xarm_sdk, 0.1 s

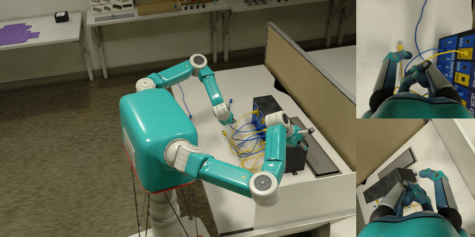R 531 -335 1023, 64 0 -77, -77 0 -64, 0, tips 0 18 95, 18 0 123, 0 -16 67, -18 0 123. L 466 182 825, 44 47 -77, 52 56 64, 0, tips 0 -18 96, 18 0 123, 0 16 67, -19 0 123. Base. Camera -305 -1257 2014, 26 77 -58, 93 -36 -7
right.set_servo_cartesian([531.4, -334.6, 1023.0, -140.2, -0.2, -90.0])
right.set_gripper_position(0)
right.move_thumb(0.0, 18.1, 95.5)
right.move_index(18.5, 0.0, 123.3)
right.move_middle(0.0, -16.1, 66.9)
right.move_ring(-18.2, 0.0, 123.4)
left.set_servo_cartesian([465.8, 181.8, 824.9, 140.1, 0.1, 137.0])
left.set_gripper_position(0)
left.move_thumb(0.0, -18.0, 95.5)
left.move_index(18.5, 0.0, 122.9)
left.move_middle(0.0, 16.2, 66.8)
left.move_ring(-18.7, 0.0, 123.1)
base.move(0.0, 0.0, 0.0)

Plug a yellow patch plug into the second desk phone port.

right.set_servo_cartesian([531.2, -334.4, 1023.1, -140.2, -0.2, -89.9])
right.move_thumb(0.0, 23.8, 85.5)
right.move_index(18.3, 0.0, 123.3)
right.move_middle(0.0, -16.0, 75.6)
right.move_ring(-18.1, 0.0, 123.5)
left.set_servo_cartesian([451.3, 171.7, 796.0, 140.1, 0.0, 150.0])
left.move_thumb(0.0, -23.3, 85.1)
left.move_index(18.4, 0.0, 123.0)
left.move_middle(0.0, 16.2, 75.3)
left.move_ring(-17.7, 0.0, 122.7)
